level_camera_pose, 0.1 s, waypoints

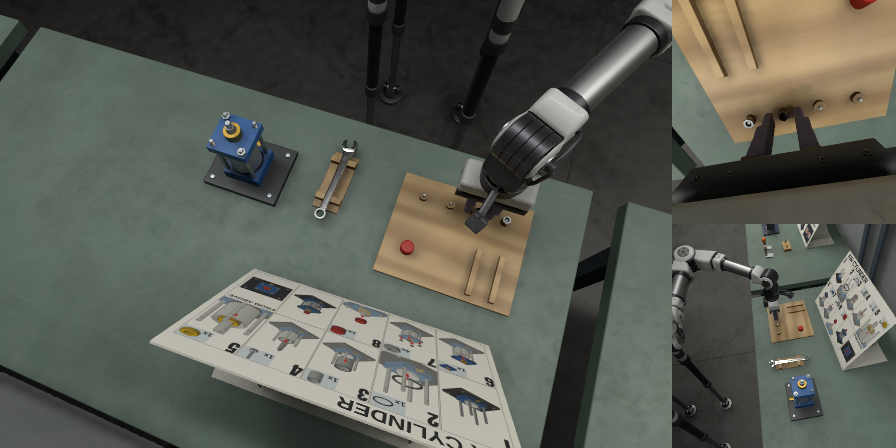R 218 715 272, 1 100 0, -94 1 35, 28. Base. Camera 747, -5 94 33, 100 5 0
R554679318501600500406501535028 B500500500

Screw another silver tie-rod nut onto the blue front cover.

R554679318500600500406500535000
